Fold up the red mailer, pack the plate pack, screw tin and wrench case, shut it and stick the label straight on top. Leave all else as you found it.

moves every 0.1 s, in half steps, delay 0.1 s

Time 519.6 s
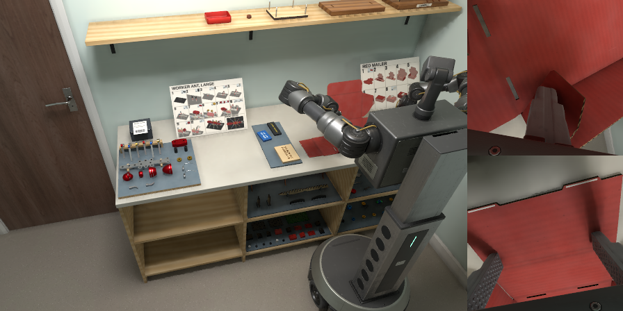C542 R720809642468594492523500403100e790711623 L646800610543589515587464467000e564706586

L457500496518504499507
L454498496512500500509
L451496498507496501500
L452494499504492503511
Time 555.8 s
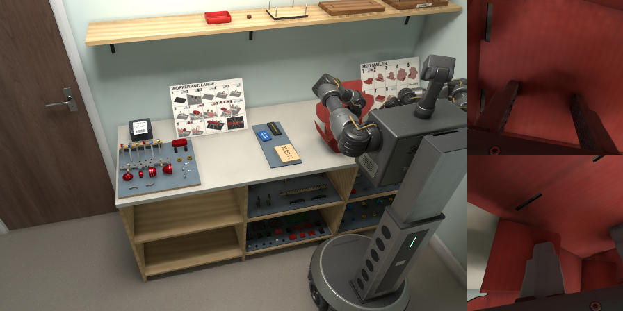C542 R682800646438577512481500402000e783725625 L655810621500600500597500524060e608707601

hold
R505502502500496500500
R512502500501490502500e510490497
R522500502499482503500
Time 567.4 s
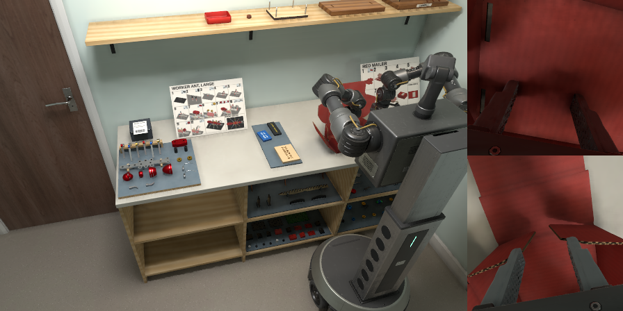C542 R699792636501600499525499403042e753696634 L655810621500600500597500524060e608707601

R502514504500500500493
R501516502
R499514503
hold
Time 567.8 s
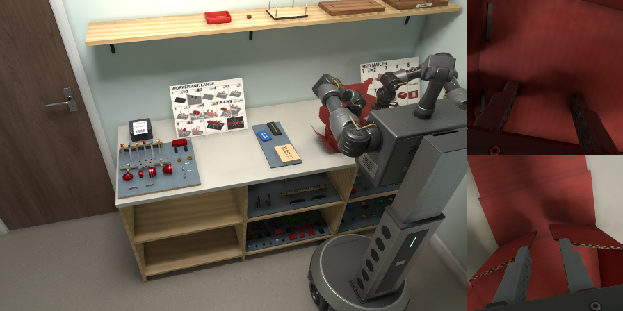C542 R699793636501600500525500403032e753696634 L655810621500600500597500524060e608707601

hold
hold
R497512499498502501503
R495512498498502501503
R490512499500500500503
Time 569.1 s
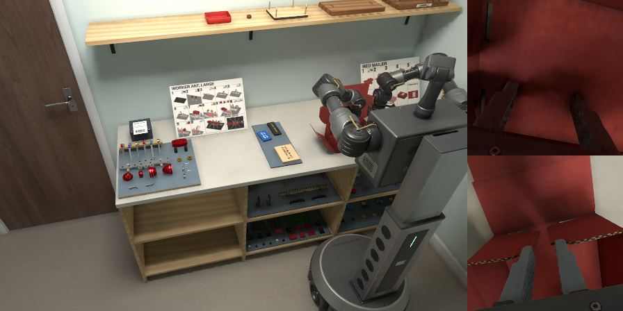C542 R694793635500600500524500403024e748697635 L655810621500600500597500524060e608707601

R488514500
R491514500
hold
hold
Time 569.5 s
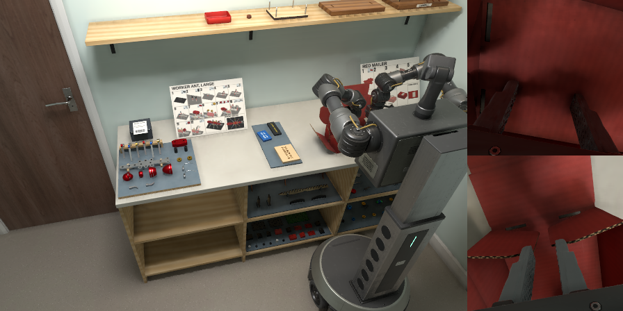C542 R691793634500600500524500403025e746697635 L655810621500600501597500524060e608707601

hold
R501514502
R501516502
R501518502
L499520498
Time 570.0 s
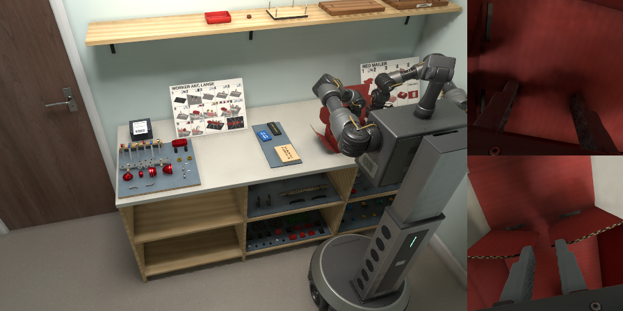C542 R691794634500600500524500403024e746698635 L655810621500600501597500524060e608707601

R502518504
hold
R504518503
R504520503
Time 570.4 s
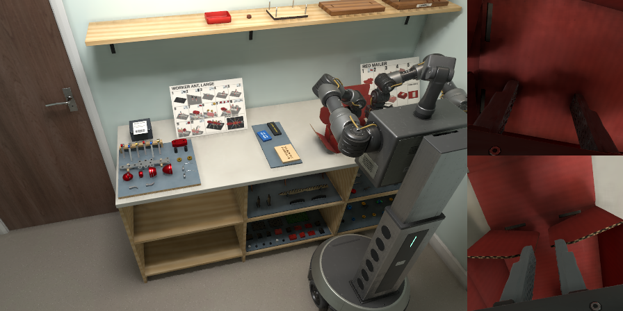C542 R691794634500600500524500403023e746698635 L655810621500600501597500524060e608707601

hold
hold
L497508499501500497500
L496496497505500497493
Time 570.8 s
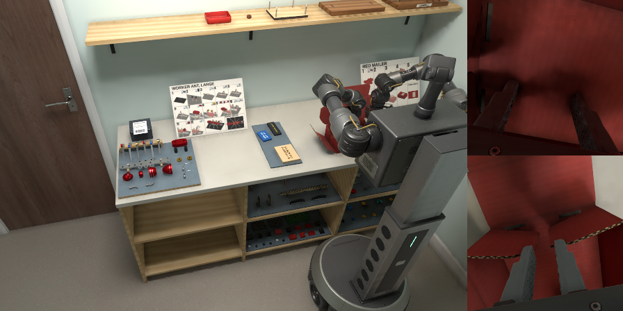C542 R691794634500600500524500403023e746698635 L655810621500600501597500524060e607706601

L494476497509500495500
L494454497512500493487
L486440496514500492500
L479436495515500490494
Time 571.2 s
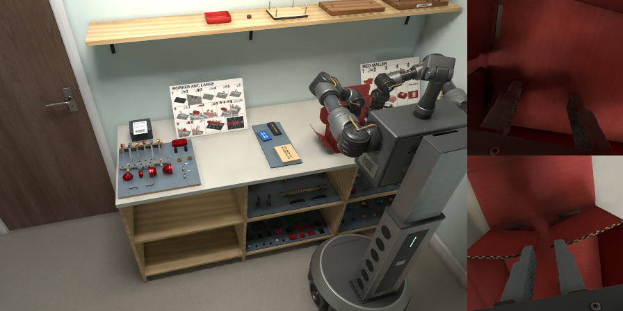C542 R691794634500600500524500403022e746698635 L654805620503600507597495524047e602703600

L473436497514498488500
L468440495513498486495
R504520503 L463442495512498484500e419460465
L456448495511500483496
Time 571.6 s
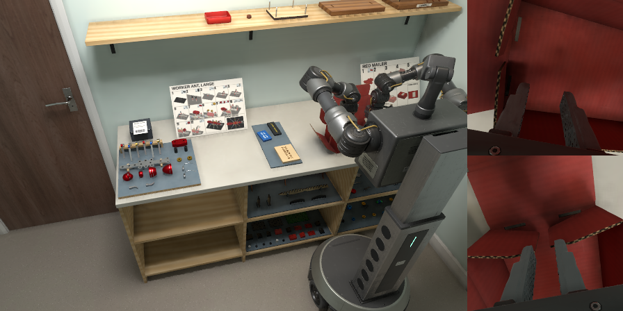C542 R691794634500600500524500403023e746698635 L648791618511598518596485524036e588694596

L447456495509500484500
L440464494508498482500
L435470495507498480500
L433474494507500480492
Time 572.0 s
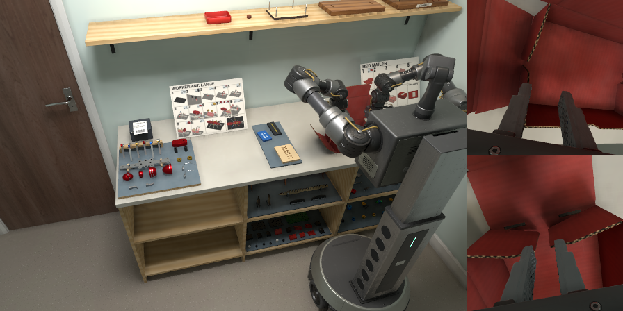C542 R691794634500600500524500403022e746698635 L636780616525593526592469523032e562690582

L433478494505500481500
L432480492505500479500e408518412
L432488492505500479500
L433496491505500481500
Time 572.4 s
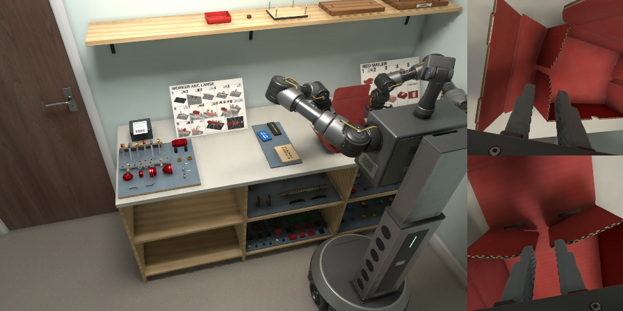C542 R691794634500600500524500403023e746698635 L623775615536588530587457521024e546692569

L437508489504500482500
L446516489504500482500
L456528490504500482500
L461534492504500482500
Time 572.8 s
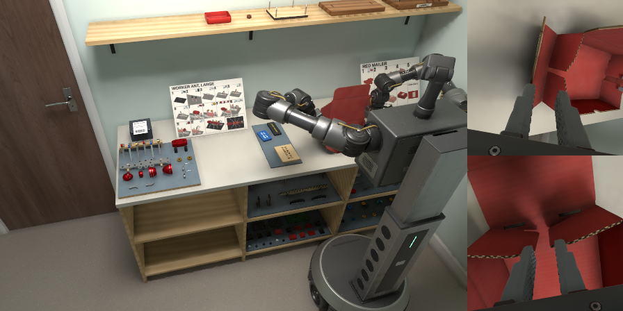C542 R691794634500600500524500403023e746698635 L610776612548581533581444520024e532700550

L473540492503500485500
L482546496502500487500
L496548502501500490500
L507542505501500493500
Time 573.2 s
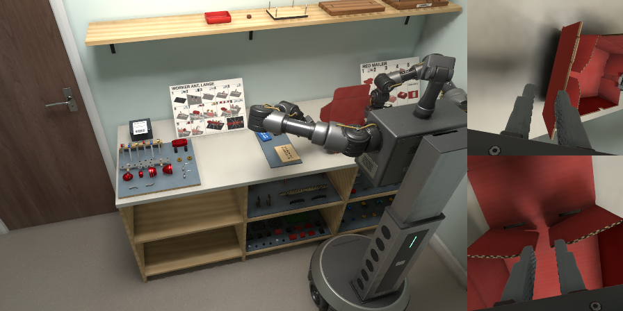C542 R691794634500600500524500403023e746698635 L604784609557574535574435518024e527709541

L516532509e506516515
L518522513
L513510511
L506504506
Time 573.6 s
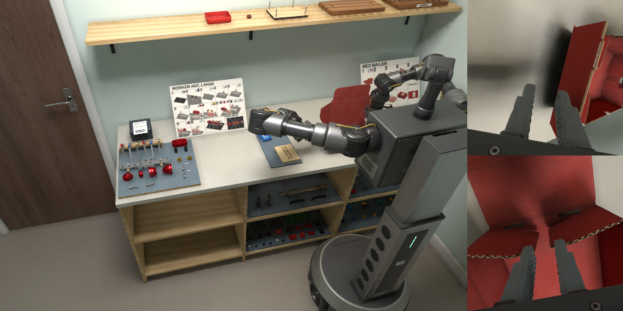C542 R690794634500600500524500403022e746698635 L606791611560572535572432517024e528713543

hold
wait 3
L500502504
L501504506
hold
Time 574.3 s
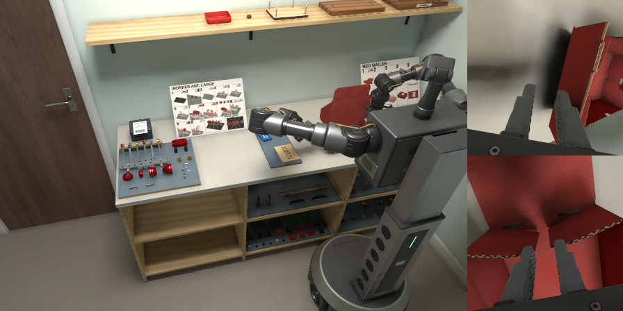C542 R690794634500600500524500403022e746698635 L606791611559572535572433518024e529714544

hold
hold
R506516503 L506496503
R505512502499500498509 L511490503500498500500
R505508502 L514486504
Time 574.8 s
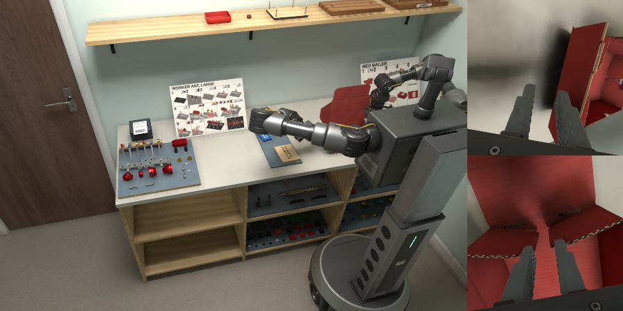C542 R690794634500600500524500403023e746698635 L607791611559572535572433518024e529714544

R505506502 L514488504500500500505
R505508502 L515490506
R505508502 L515488506500500500512
L521484509
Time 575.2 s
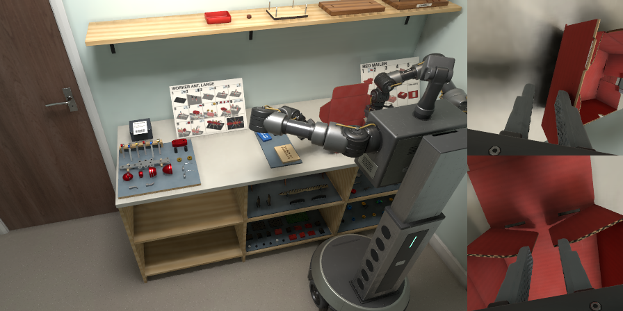C542 R691793634500600499524499403030e746697635 L610788612559572536572433518036e530712546

L525480509
L520488507
hold
hold
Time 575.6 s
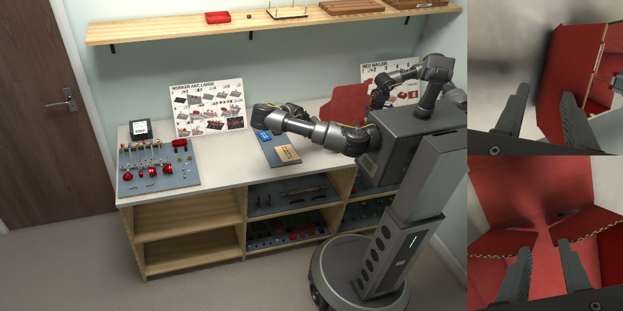C542 R691793634500600500524499403030e746697635 L614785613559572536572433518036e531711548

hold
hold
hold
L500500500
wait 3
L516492505500500500508
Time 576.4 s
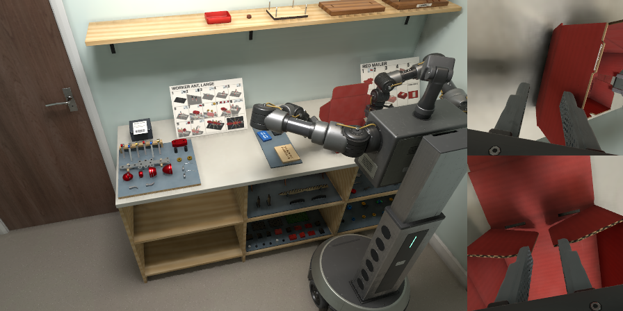C542 R691793634500600500524499403030e746697635 L614785613559572536572432518036e531711548

L534484508500500500517
L546482513e519486538
L549484514500500500520
L549488514
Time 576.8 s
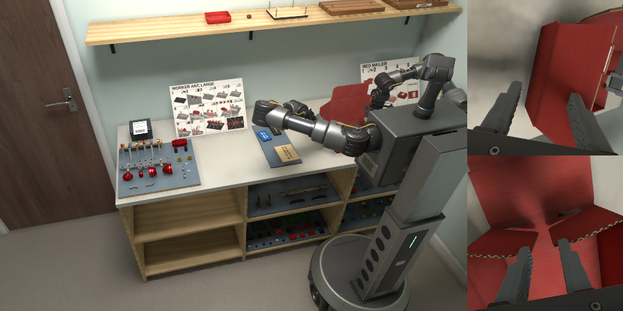C542 R691793634500600499524499403030e746697635 L622781615559572536572432518058e534709555

L550494511500500500505
R503512501 L550498511
R504514503500500500497 L550502511500500500504
R504516503 L548508512
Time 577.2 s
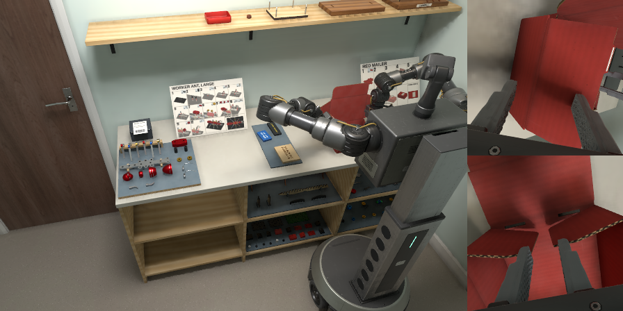C542 R691793634500600500524499403030e746697635 L631781617559572536572433518067e538709561

R504518503 L541512512500500500514e527504537
R504518503 L524518510499500503500
R504520503 L511518508
L502514504
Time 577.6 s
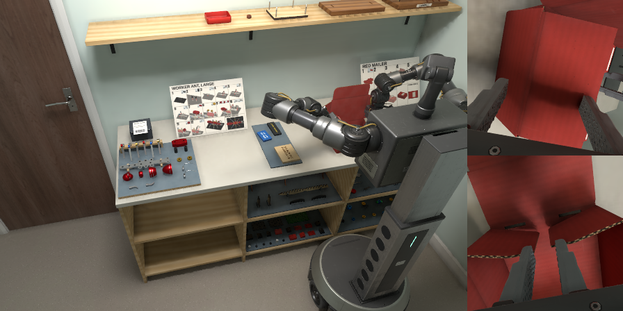C542 R691794634500600500524500403024e746698635 L638783618558573536572433518081e544710568

L501508502
hold
hold
hold
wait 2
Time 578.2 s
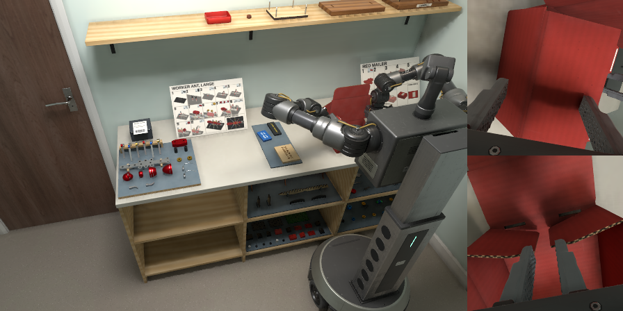C542 R691794634500600500525500403024e746698635 L638784618558573536572433518081e544711569

R506520503
hold
R506518503
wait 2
L503504505499500503500
L507506505497500504500
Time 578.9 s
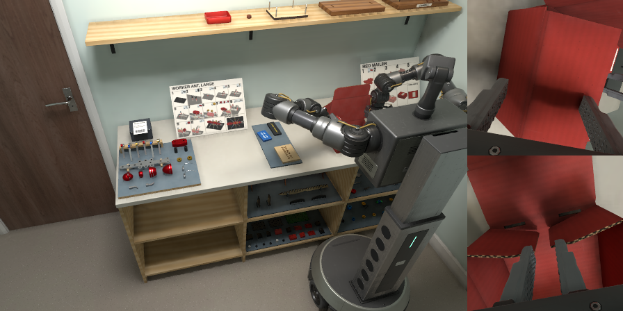C542 R690794634500600500525500403023e746698635 L638784618558573536572433518081e544711569

L510508506498500505500
L510510506498500505500
R506520503 L510510506498500505500
L510510506497500506500
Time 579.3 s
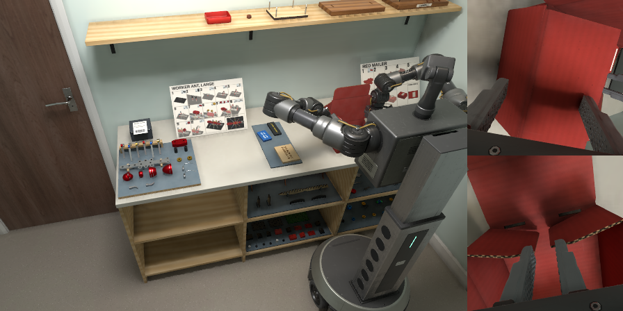C542 R690794634500600500525500403023e746698635 L639785619556575535574435518081e547711571

L510510506498502508500
L510510506498502508500
L510510506498500508500
L509512504498500508500
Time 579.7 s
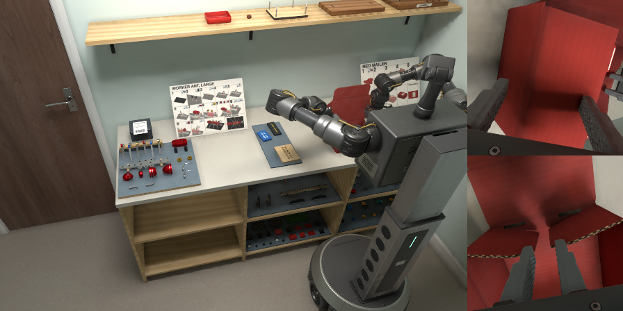C542 R690794634500600500525500403023e746698635 L641787619553578534577439519080e550710575

L507512505498500508500
L507512505496500509496
L507512505495500512500
L506514503496500514500
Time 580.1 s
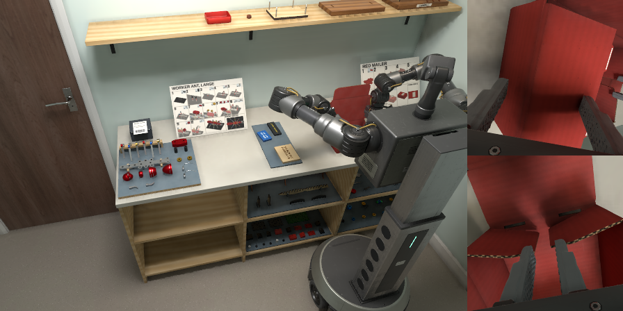C542 R690794634500600500525500403023e746698635 L642789619548581533581444520080e554708579

L505516504496500514500
L505514504496500514500
L505514504496500514500
L505514504496500514493
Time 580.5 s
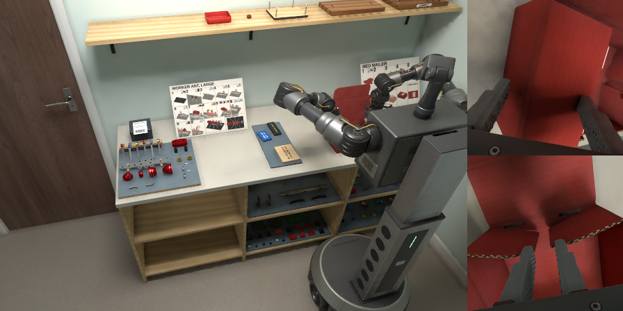C542 R690794634500600500525500403023e746698635 L643791619540586531585452521077e560706583

L505516504496500514500
L502514504496500514496
L502514504496500514500
L500514504498500513500
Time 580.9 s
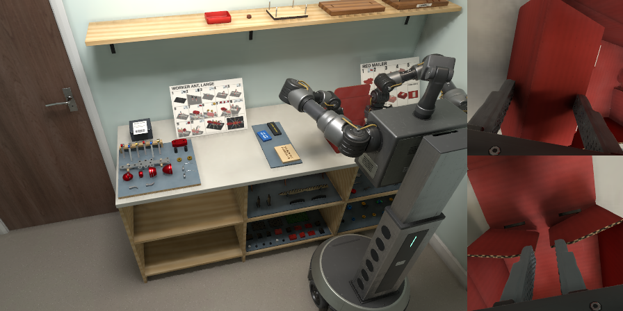C542 R690794634500600500525500403023e746698635 L644794620532590529589461522066e567704588

L500514504497500511495
L500514504497500511500
L500516504497500511497
L500516504497500511494
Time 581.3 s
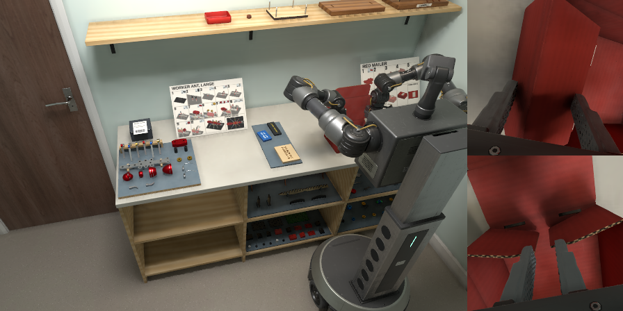C542 R690794634500600500525500403023e746698635 L644796620525593527592469523061e573703591

L497516504496500509500e527494512
L497516504496500509500
L497518504497500511493
L496516502497502511500
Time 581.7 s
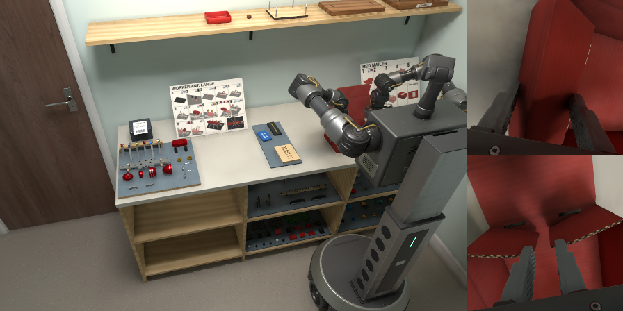C542 R690794634500600500525500403023e746698635 L643799620517595525594477524050e580701594

L499514503497502511490
L496514502497500511492
L496514502498500513500
L496512502498500508500
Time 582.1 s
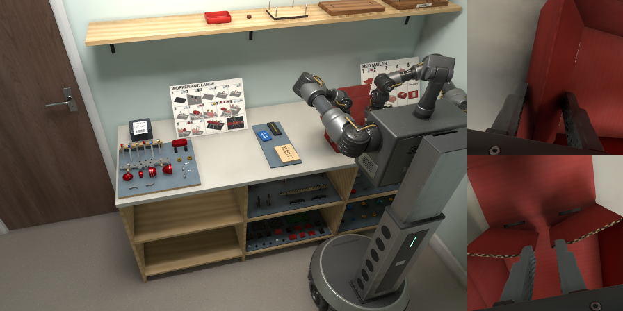C542 R690794634500600500525500403023e746698635 L642801620510597523596485523039e584701596

hold
hold
hold
hold
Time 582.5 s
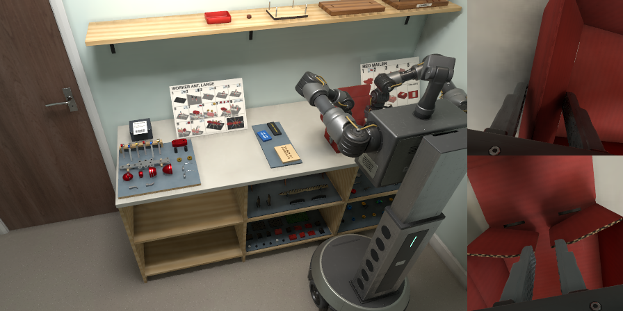C542 R690794634500600500525500403023e746698635 L641802619507597523596488523041e586701596

L499504503499500503491
L496508502498500508500
L494510501496500514487
L492510502496500514500
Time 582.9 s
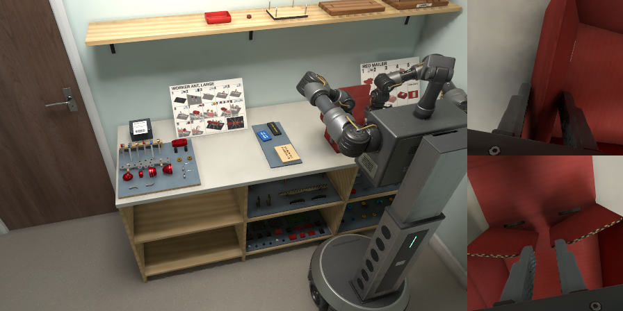C542 R690794634500600500525500403023e746698635 L641803619503598522597492524030e588701597

L494512501499500510490
L491512500498500508500
R506520503 L491510500497500504490
L489510501
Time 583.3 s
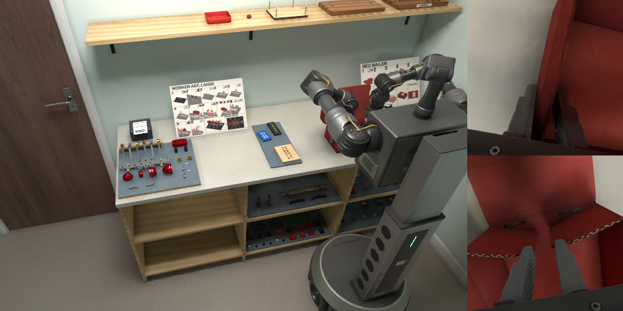C542 R690794634500600500525500403023e746698635 L639804619496598520597499524018e593701598

L491508500
hold
L492506502499500503493
hold
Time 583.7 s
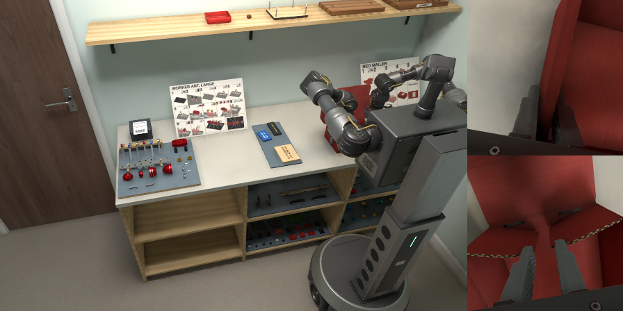C542 R690794634500600500525500403023e746698635 L639804619497598521597498524013e592701598

hold
hold
L496504502498500501497
L496504502498500501497
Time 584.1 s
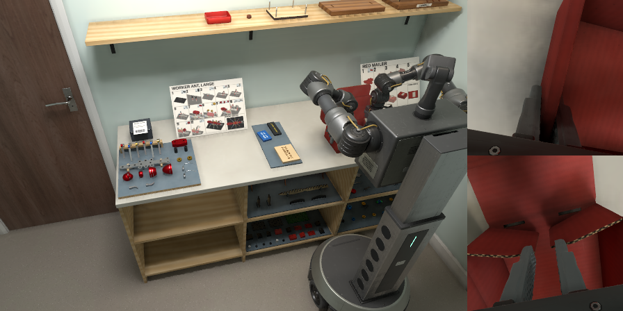C542 R690794634500600500525500403023e746698635 L639804619496598521597499524010e592701598

hold
hold
hold
hold
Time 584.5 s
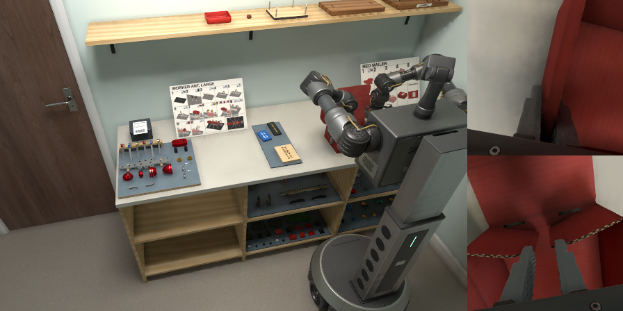C542 R690794634500600500525500403023e746698635 L638804619496598520597499524010e592701598

hold
hold
hold
hold
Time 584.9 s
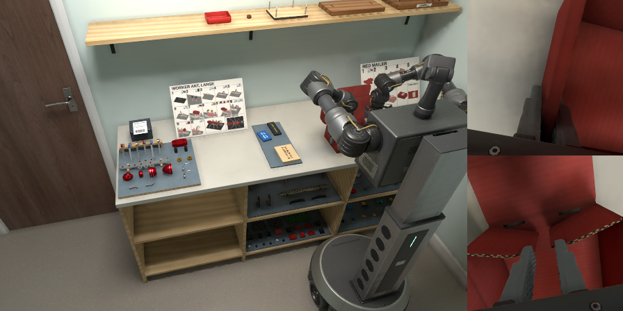C542 R690794634500600500525500403023e746698635 L638804619496598520597499524009e593701598

L496504502
L496508502
L496510502
L496512502
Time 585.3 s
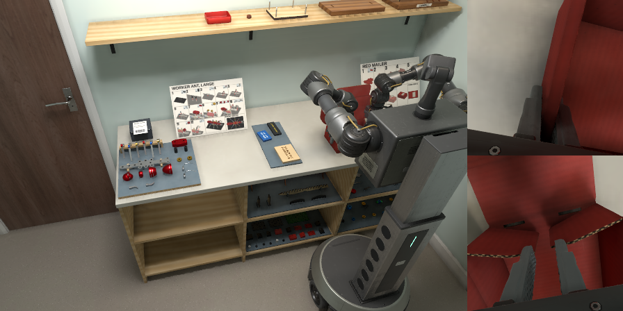C542 R690794634500600500525500403023e746698635 L638804619496598520597499524009e593701598

L496514502
L496516502
L496518502
L496520502
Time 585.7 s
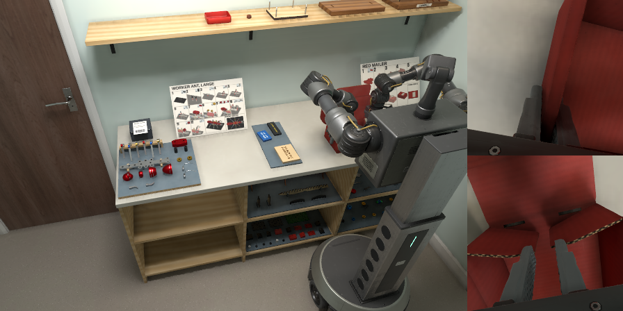C542 R690794634500600500525500403023e746698635 L638805619495598520597500524009e593702598

L496520502
L496520502
L496520502
L496520502
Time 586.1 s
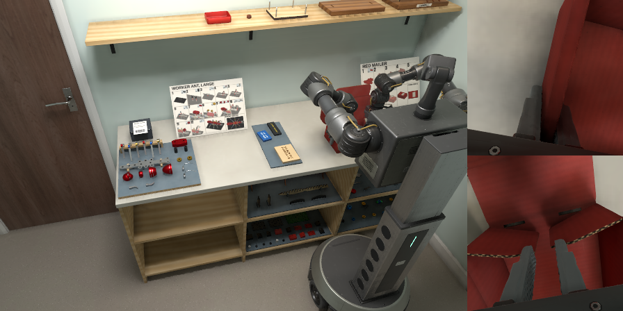C542 R690794634500600500525500403023e746698635 L638806619495598520597500524010e593702598

L496518502
L496516502
hold
hold
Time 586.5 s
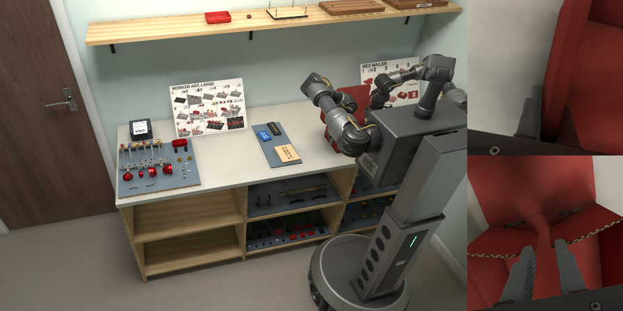C542 R690794634500600500525500403023e746698635 L638807619495598520597500524010e593703598

hold
L496510502499502498495
L496508502499502498495
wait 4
L496510502
